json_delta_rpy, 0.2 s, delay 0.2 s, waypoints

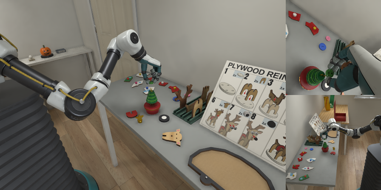R 488 -481 957, -8 -3 -100, 86 -50 -6, 18, tips 15 28 125, 24 61 125, 6 61 126, -10 41 63, -22 39 57. Base. Camera -139 -858 1297, 72 49 -50, 53 -85 -8

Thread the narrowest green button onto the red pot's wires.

{"arm": {"position": {"x": -3.4, "y": 0.2, "z": -14.3}, "rotation": {"roll": -0.7, "pitch": -4.7, "yaw": -7.7}, "grip": 0.03, "thumb": {"thumb_x": 0.4, "thumb_y": 3.9, "thumb_z": -0.8}, "index": {"index_x": -0.9, "index_y": -1.8, "index_z": 0.1}, "middle": {"middle_x": 0.0, "middle_y": -0.8, "middle_z": -0.5}, "ring": {"ring_x": -0.1, "ring_y": -0.4, "ring_z": 0.5}, "little": {"little_x": 0.4, "little_y": 0.0, "little_z": 0.5}}, "base": {"forward": -0.1, "left": 0.7, "turn_left": 0.1}}
